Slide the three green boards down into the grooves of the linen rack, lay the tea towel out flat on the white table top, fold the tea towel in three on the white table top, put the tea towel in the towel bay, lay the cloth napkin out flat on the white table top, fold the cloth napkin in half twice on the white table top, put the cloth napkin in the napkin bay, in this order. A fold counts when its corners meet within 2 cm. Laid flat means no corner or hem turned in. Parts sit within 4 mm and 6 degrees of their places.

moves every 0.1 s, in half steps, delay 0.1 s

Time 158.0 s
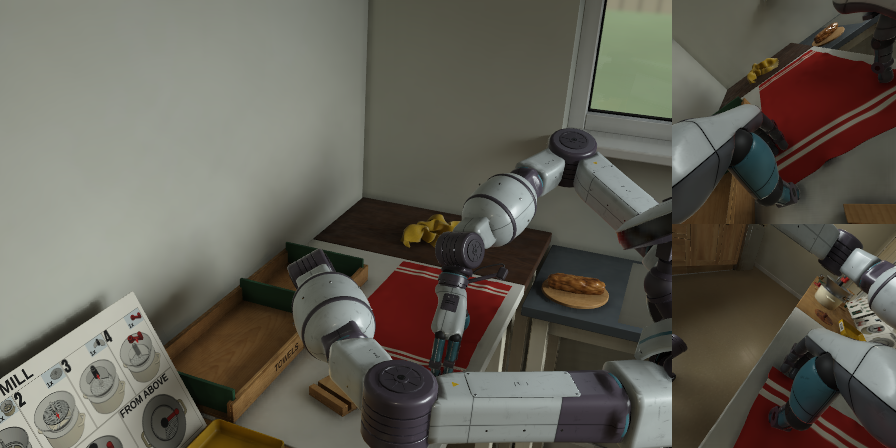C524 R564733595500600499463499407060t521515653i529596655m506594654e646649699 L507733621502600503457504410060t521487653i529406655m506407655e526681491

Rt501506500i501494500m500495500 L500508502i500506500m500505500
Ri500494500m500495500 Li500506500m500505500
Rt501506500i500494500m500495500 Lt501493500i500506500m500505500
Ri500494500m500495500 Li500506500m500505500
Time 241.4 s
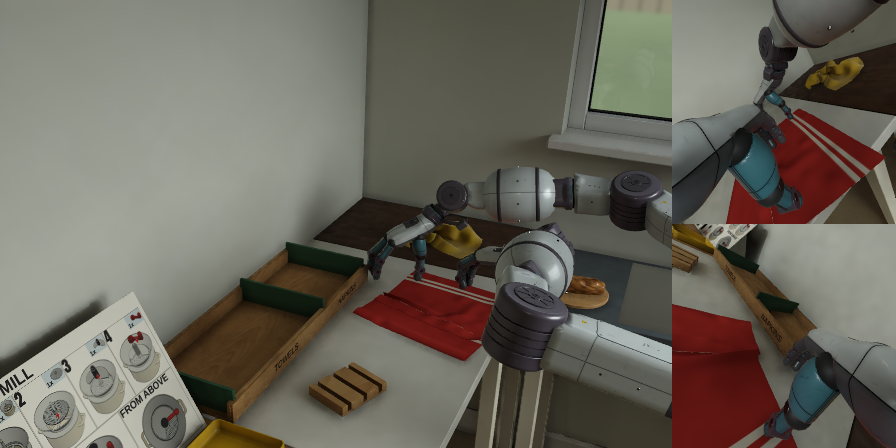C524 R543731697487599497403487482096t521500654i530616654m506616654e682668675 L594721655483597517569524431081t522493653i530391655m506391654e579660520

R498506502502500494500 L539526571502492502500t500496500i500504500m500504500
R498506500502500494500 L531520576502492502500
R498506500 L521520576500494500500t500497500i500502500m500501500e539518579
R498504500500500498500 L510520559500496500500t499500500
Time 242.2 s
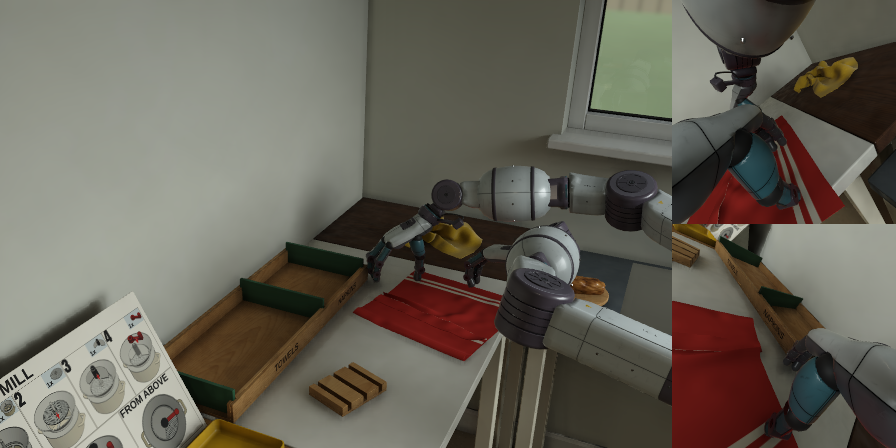C524 R543732697492600498402491481095t521500653i530616654m506615654e679667673 L600730674481597516573525436073t521489653i529396655m506396655e589666541

R500502502 L500508500
R503500508 L500508500
R511500517500498502500 Lt500501500
R520500527498496504500 L496506496
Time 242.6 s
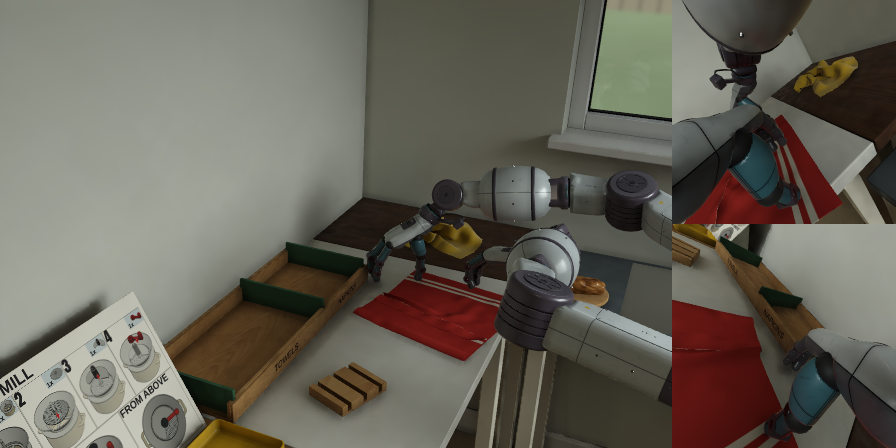C524 R543731698491600499402491481095t522501653i530616654m506616654e679667673 L601730674481597516573525436072t521488653i529396655m506396655e589666541

R526500532498496504500 L495506492502500502500
R528500526498498504500 L489506481e489496481
R527498514500498506500 L486506469502500504500t499502500
R528498506500498506500t499499501 L481506461502500504500t498503500m500499500
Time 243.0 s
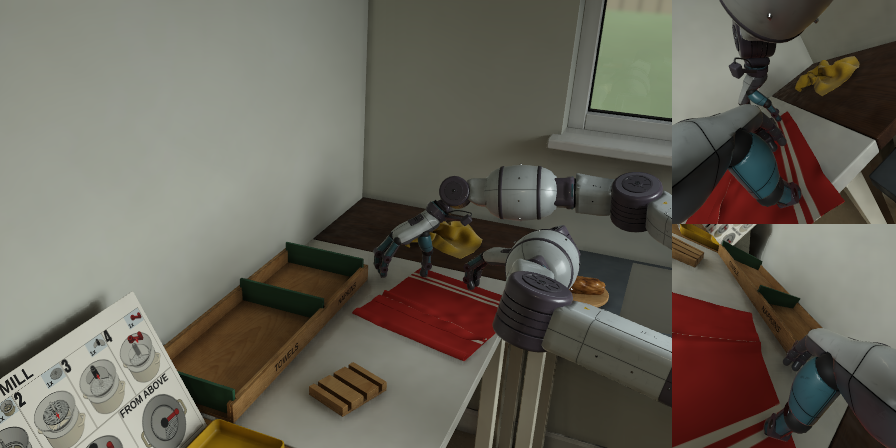C524 R548731703489599497403488479095t522501653i530616654m506616654e684669676 L599730672481597517573525437071t523487653i529396655m506396655e588666540

R528500502500500506500 L479506456e477498458
R526500498498502504500 L475506454502500502500
R529500492498504504500 L475506452502500502500t497504500
R531500490498506506500 L477506450502500504500e477496452
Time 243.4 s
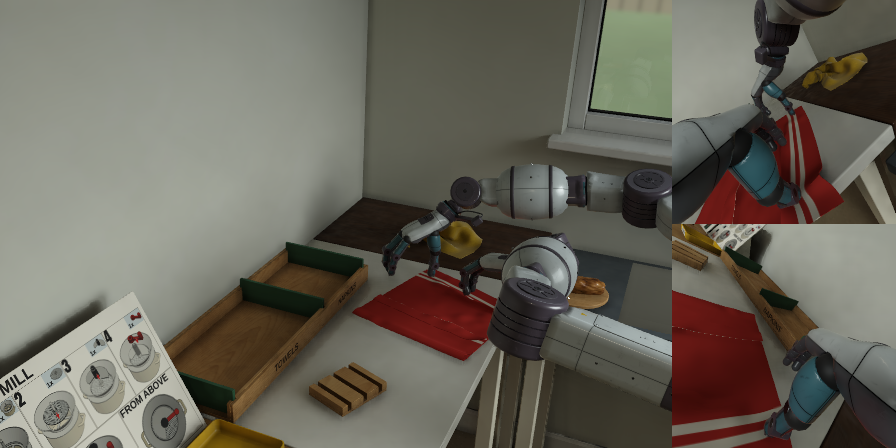C524 R554730703485599497403484480095t521501654i530616654m506616654e694667681 L595730662479596519573528437072t522487653i529396655m506395654e582665529

R533500488498508506500 L475506450502500504500
R535500488498510506500 L477506452t497504500
R535500488498512506500t501499499 L477508456502500502500e481498455
R533502490500512506500 L479508460
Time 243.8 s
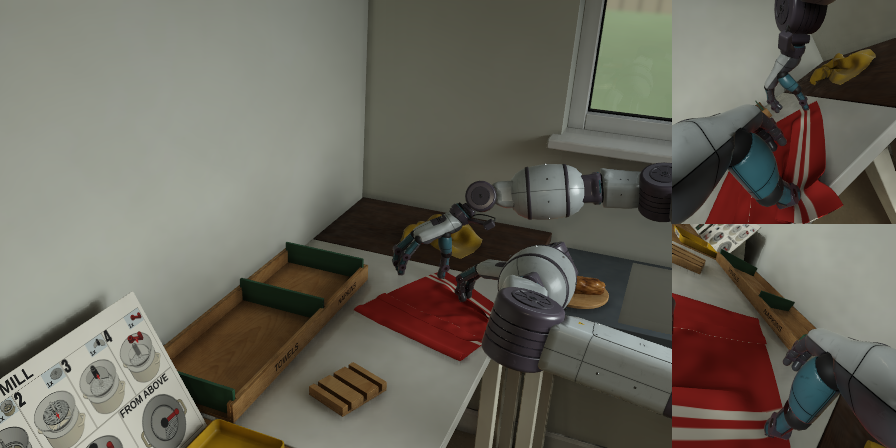C524 R560730701481598497403481486095t521501654i530616654m506616654e703665684 L591729654478596520572530438072t522488653i529396655m506395654e579665522

R531502492500510504500 L482508467
R522500493500508502500e530474502 L486508475500502504500t497505500
R514502495498506502500 L489508483
R506502496 L495508490t497505499
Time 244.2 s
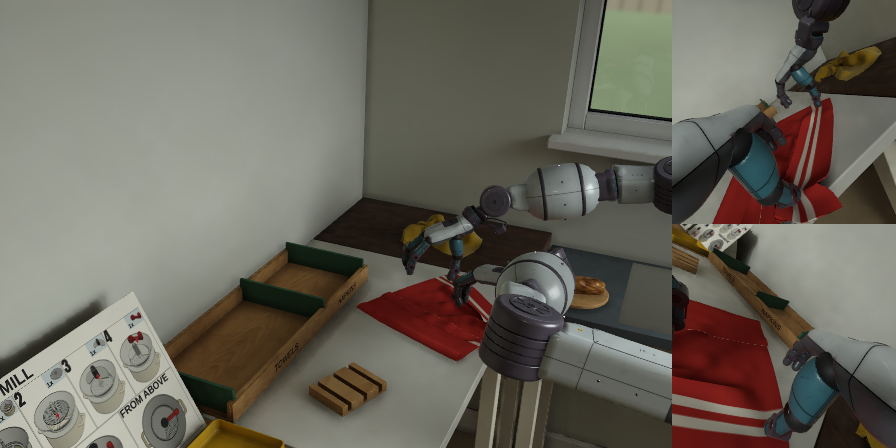C524 R566729699478598499403478493095t521500653i530616654m506616654e712660685 L588729648477595520572531437073t521489654i529396655m506395654e577664515

hold
L498508500
hold
Lt498504500
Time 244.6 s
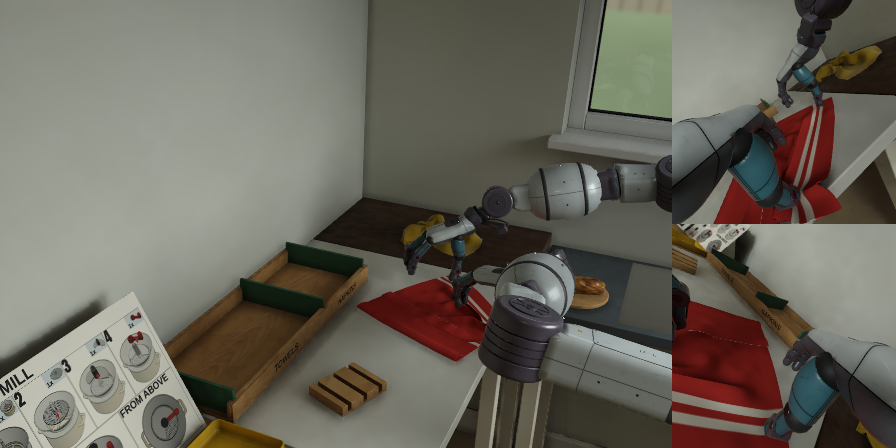C524 R567730699478598498403478493095t521501653i530616654m506616654e713660686 L588729647477595520572531437074t521489653i529396655m506395654e576664514

R502502500500502502500 L498506498502504500500
R506504498500504502500t500499501 L500506496502514500500
R514504497500508502500 L499506492500524502500e488500463
R522504493500510502500 L497506488500530502500t499503500
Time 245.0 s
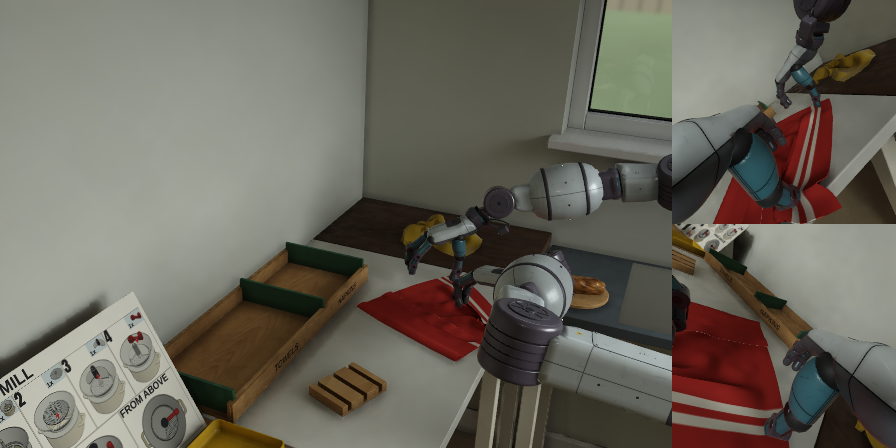C524 R567729699478597499403477495094t521501653i530616654m506616654e714659686 L589729647478595522568531434073t521489653i529396655m506395654e576664512

R529504490500512502500 L497506484500534500500
R533504490500514502500 L499506482502536500500t499503501e486504443
R533504488500514502500t501497499 L497506482502536500500
R535504488502514502500 L497506482500534500500
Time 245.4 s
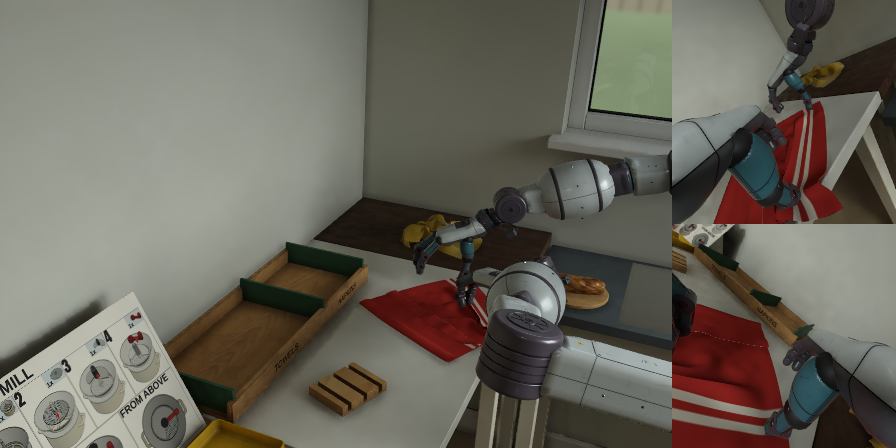C524 R574729697476597501403476505094t521501654i530616654m506616654e720649684 L589729644484595527548532418073t521489654i529396655m506395654e573663500

R533504486502514502500 L497508482500532500500
R533504484500514502500e500414466 L497506482502530500500
R533504484500514502500t502497500e496420466 L497506480502528498500t498504499
R529504484500512502500 L497508480500524498500
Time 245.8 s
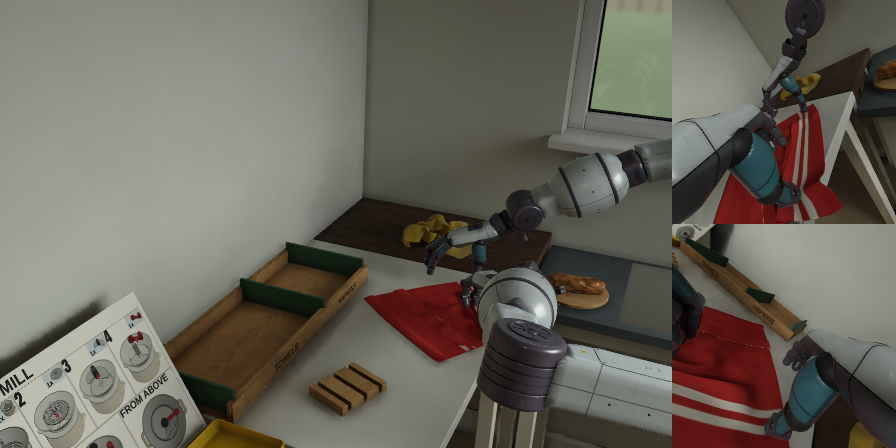C524 R580729694475597503404475513094t521501653i530616654m506616654e721638680 L589729642489595529533531411072t521488654i529396655m506395654e572663494

R525506484500510502500 L497508484500522500500
R525506484500510502500t501497500 L497506484500522500500e500478476
R531506484500514502500 L495506480500526500500
R533506480502514502500 L495506478500528500500t499505500
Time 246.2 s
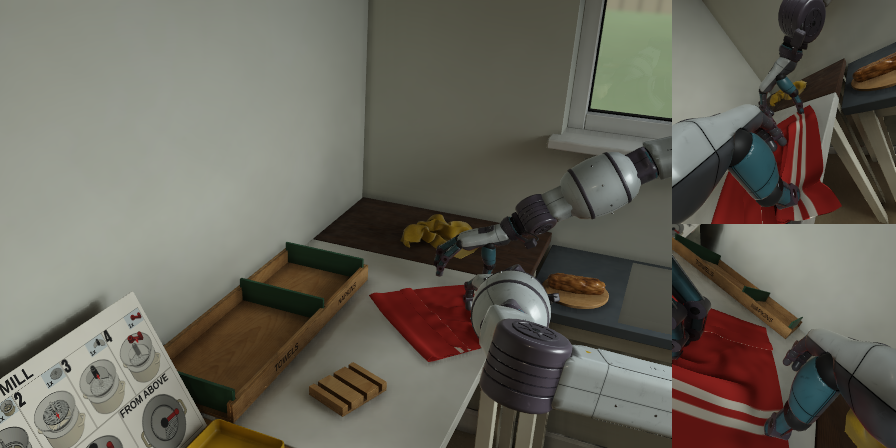C524 R586729690474597505406474522094t521502654i530616654m506616654e729636680 L589729637494595530516531406072t521487653i529396655m506395654e572657487

R534504476502514504500 L496506476500528498500
R532504472502514504500 L494506474500526498500t499506500
R532506472502516504500t502496499 L494506474500524498500e511460485
R532506472502514504500 L493506478502524500500e499496480
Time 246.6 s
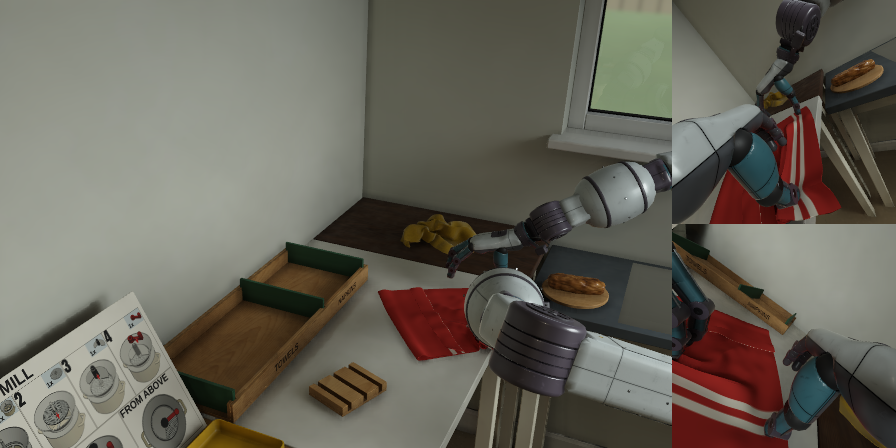C524 R592729686474596508409472530095t521500654i530616654m506616654e737643684 L589729633499595531501531405072t521488653i529396655m506395654e574649485

R532506472502514504500 L493506480502522500500t500505500e484548469
R528504472502514502500 L493506480500522498500
R526506474502512502500 L495508480500520498500
R522504477502510502500 L495506482502518498500
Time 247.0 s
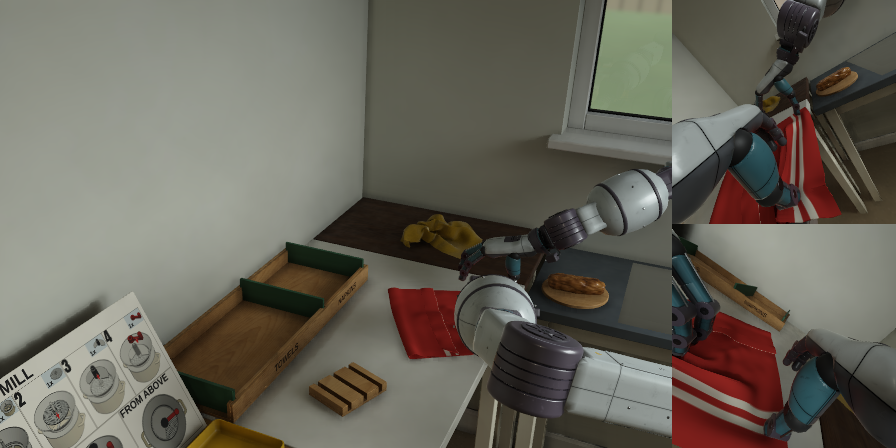C524 R599728680473596512412471538096t522500653i530616654m506616654e744648686 L589729629504595530486531406073t521489653i529396655m506395654e573655480

R519504485500508502500t501497500 L499506486502514500500
R511506491t500497500 L499506492500510498500
R504506496
hold
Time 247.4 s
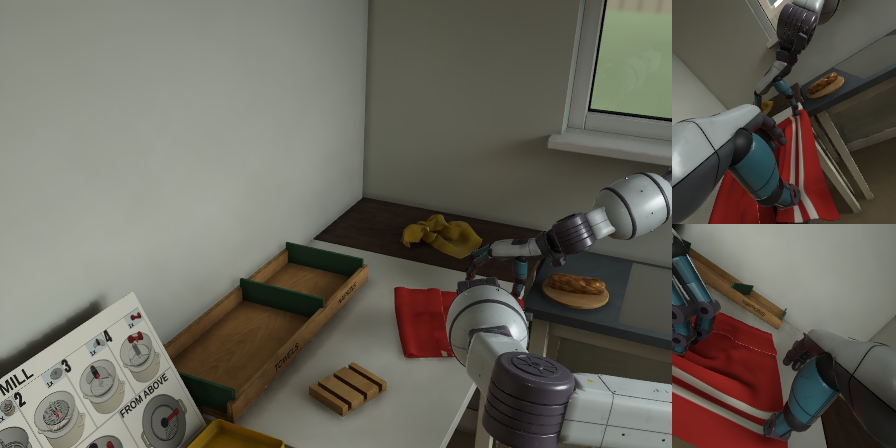C524 R602728677473595513414470542095t522500653i530616654m506616654e747650686 L589729627507595530479531407073t521489653i529396655m506395654e571666475

hold
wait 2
R500500502502502502500t500501500i500497500m500497500 L498494498504496500500
R502492500t500505500i500493500m500493500e502506500 L498482498506490500500e507460488
R506480498504500506500t500509500i500495500m500490500 L496470496510482499500
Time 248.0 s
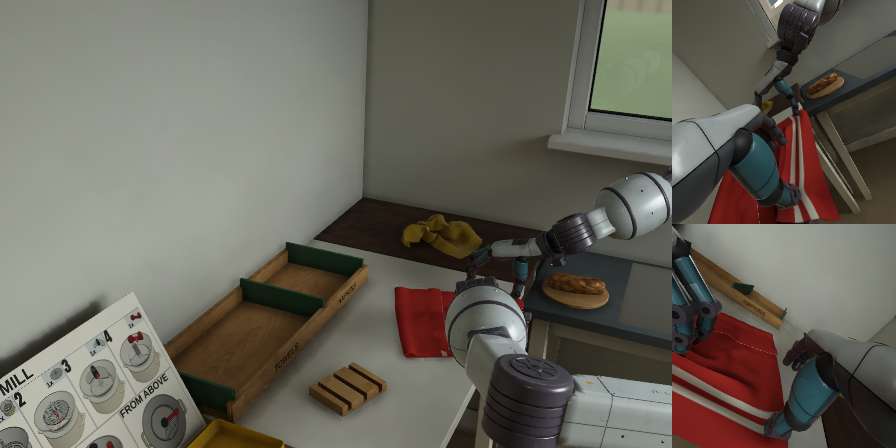C524 R602728677473595513415470543093t521501653i530614654m506614654e747650686 L588728627507595531480532407076t521492653i529396655m506395654e571664474

R508472497503498508500t500505500i500495500m500495500 L498464494510476499500t500498500e519414487
R510476497504500506500t500504500i500495500m500496500 L501474490510478501500t501496500e517432487
R508482495504500506500t500504500 L507486492508482503500
R508488495504498506500t500502500i500499500m500499500 L503498492506484500500
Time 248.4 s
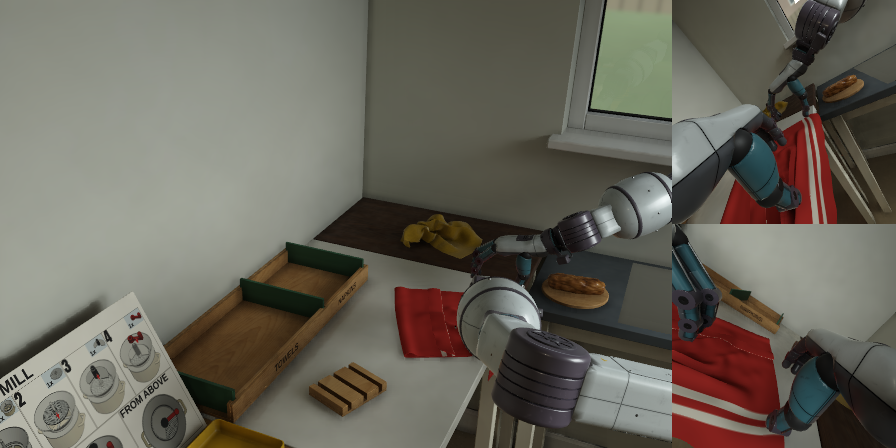C524 R603724676469594515416466542079t522508653i529607654m506607654e750651686 L588723626502593538493538408075t521491653i529396655m506395654e574652472

R508492497504498506500t500499500i500499500m500499500 L503498492508482501500t500499500
R512494495503498508500t499500500 L505496490510476503500
R519496491505498510500t500505500i500496500m500498500 L507494486514472503500
R523496490505498512500t500501500i500499500m500499500 L509494487514468503500
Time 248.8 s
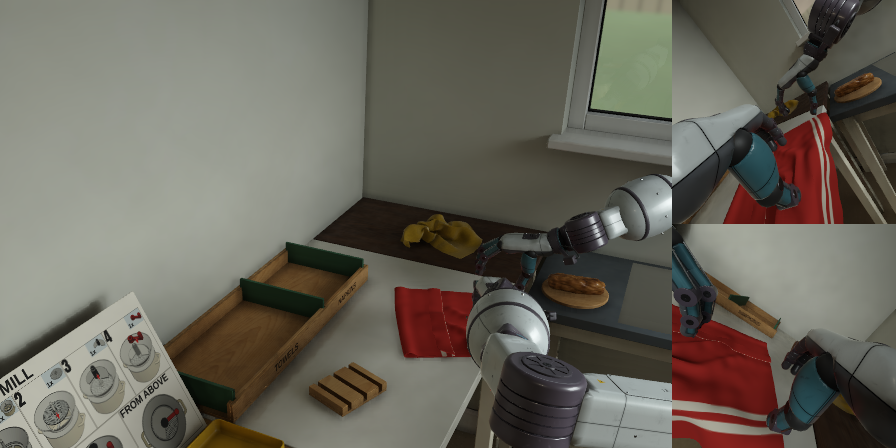C524 R605722675465592517417461540076t521509653i529605654m506605654e755654686 L589722624496591542504542409074t521489653i529396655m506395654e571664467

R525496490505498512500t500501500 L511496487514468503500
R525498492505498512500 L515498487514470503500
R527500492505496512500 L515500485514470503500
R527502490505496512500 L515500483514470505500
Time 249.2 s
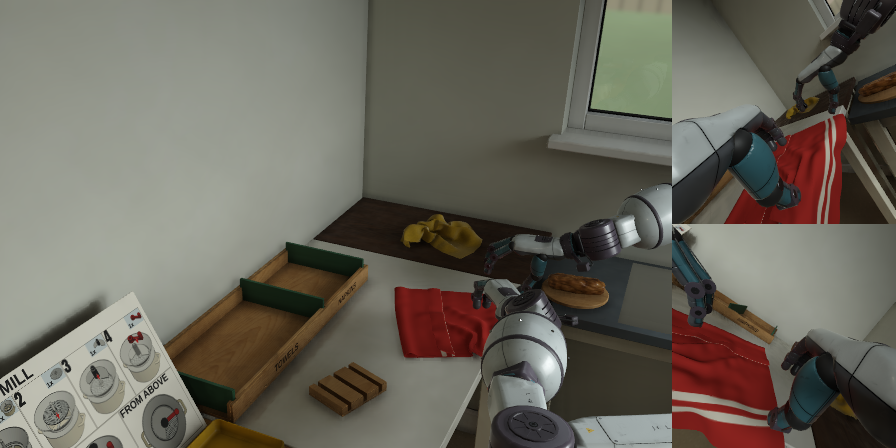C524 R610720673456588520420452537072t521512653i529604654m506604654e763661687 L590721622485586548523551417073t521489653i530396655m506395654e570683463

R529502490505498510500 L515502485512470505500
R527502490505498510500 L517502487512470505500e500544528
R527502492505498512500 L517506487510468505500
R527506492505496512500 L517510485508468507500
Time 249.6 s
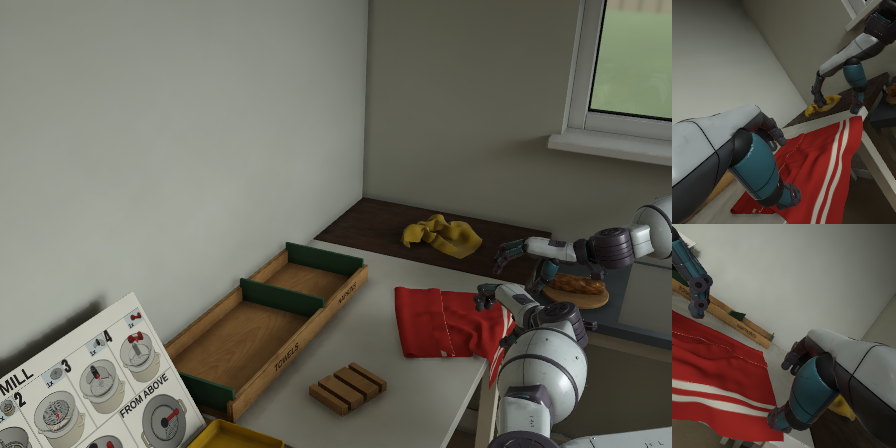C524 R615720672449583522424445533072t521512653i529604654m506604654e772670686 L593720619473581552538558428073t521489653i530396655m506395654e570695465

R527508492505496512500 L517514487505468508500
R527518490505496512500 L519522485505468508500e504536558
R527526492505498512500 L521526485505468508500
R526530494503498510500 L521530485505468508500
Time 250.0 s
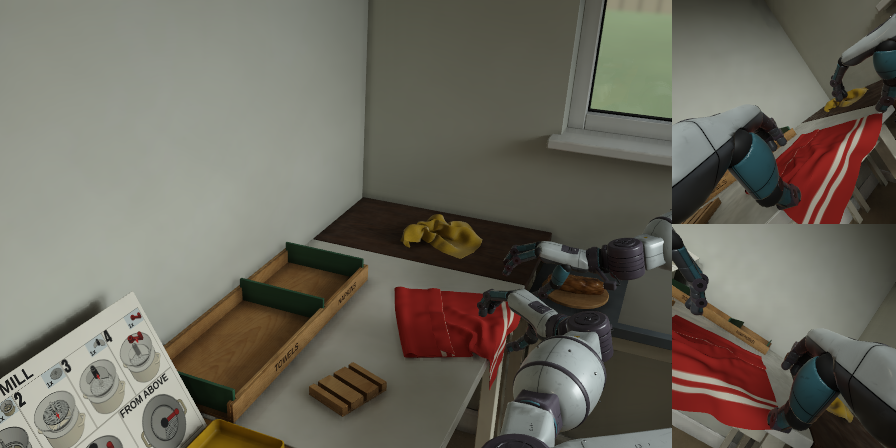C524 R620722670442578524428437529072t521512653i529604654m506604654e780678684 L595722615459577549550564442073t521489653i530396655m506395654e571703474

R524530496503498510500 L519532487503468508500
R522526497503498508500 L519530487503472508500e512536563
R516522495504498506500 L515526489502478506500
R512516497502498504500 L511520491500484504500
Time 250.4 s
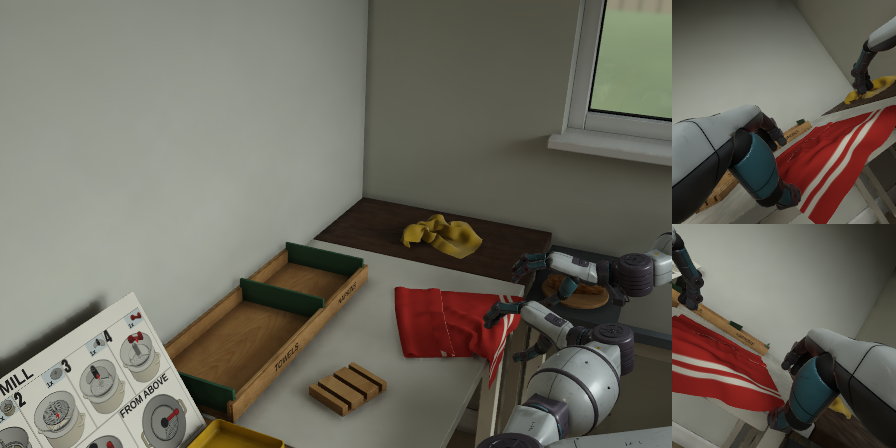C524 R625727669436573525433431527072t521512653i529604654m506604654e786684682 L598727612446572543557569456073t521489653i530396655m506395654e573712485

R508510497500498504500 L506516494500488504500
hold
hold
hold
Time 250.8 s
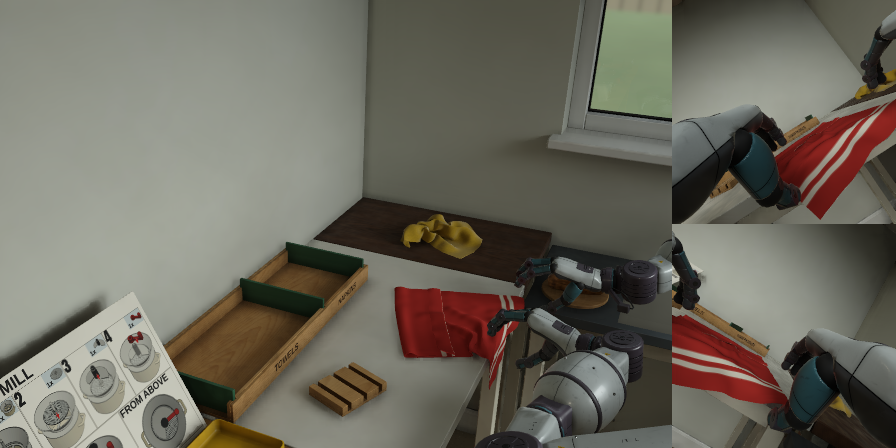C524 R627729668434571525434429526072t521512653i529604654m506604654e789686681 L600730611440570539559571462073t521489653i530396655m506395654e574715490

hold
R496512502 L496486502498500498500
R492526503 L490470501496498496500e494478504
R485536507 L480450503495498492500
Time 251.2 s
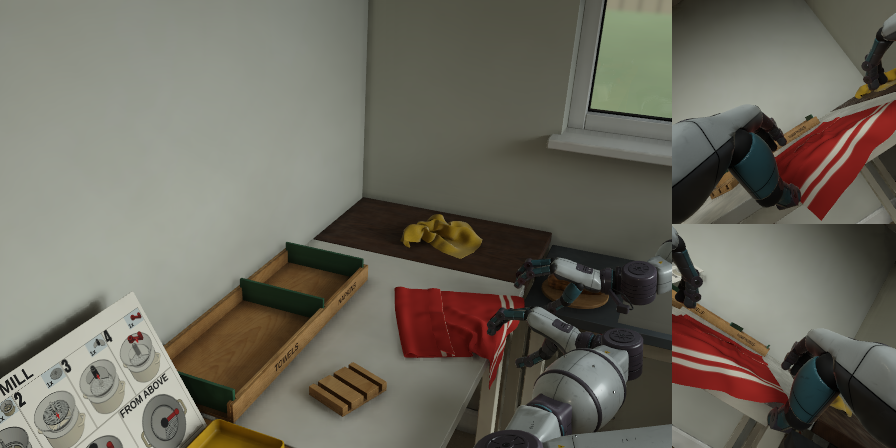C524 R626731669434571525434429526072t521512653i529604654m506604654e788686681 L599728611441571539559571461073t521489653i530396655m506395654e574715491

R479538509 L468440504493498487500e490458495
R469532512 L445452508489496483500
R463524514 L425474511487494481500e491470479
R461514517 L411492516489494481500
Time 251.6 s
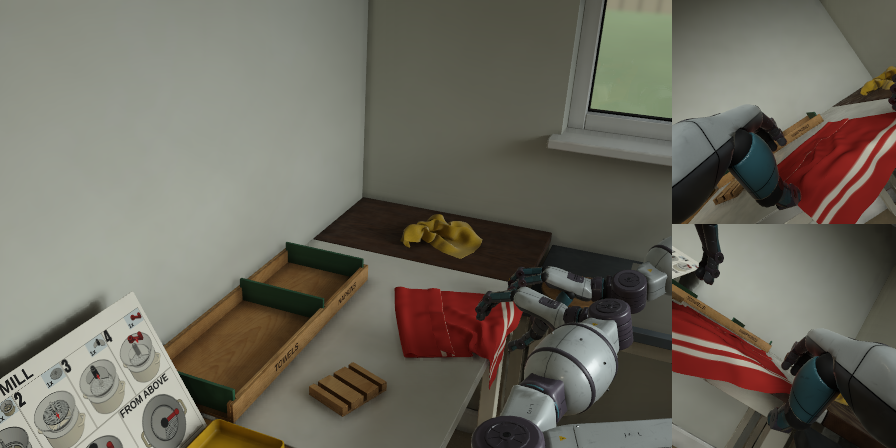C524 R622737670433570525434429526072t521512653i529604654m506604654e780682684 L591719612447578533567562459073t521489653i530396655m506395654e572707490

R463508520 L409496518491494481500e495482478
R471502514 L411498518491496483500
R479500511 L413494518491496485500e497482488
R490494505 L412498520493496485500
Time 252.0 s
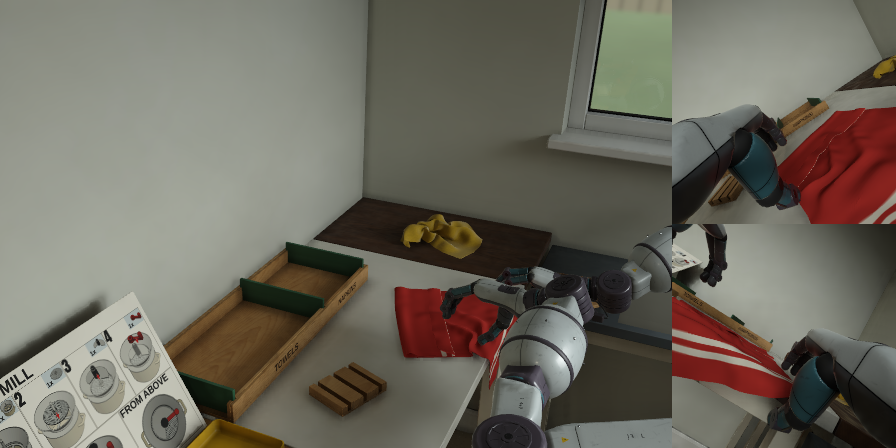C524 R615739674434571525434429526072t521512653i529604654m506604654e770677687 L573718615456587524575550457073t521489653i530396655m506395654e571704486

R496488502 L412498522493494485500e498484502
R500482498 L412504520493494485500
R502476498 L412504520493494485500
R502474500 L416520520495496488500e499498514
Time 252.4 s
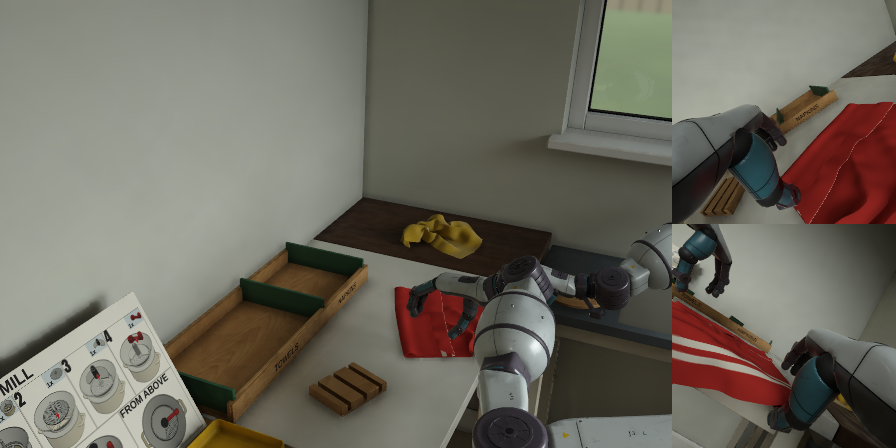C524 R614736674434571525434429526072t521512653i529604654m506604654e770675687 L554719619467593517583537458073t521489653i530396655m506395654e571701487

R500474502 L424534521495496492500
R500474502 L449542515496496494500
R498472500 L473540510
R500474498 L492534503
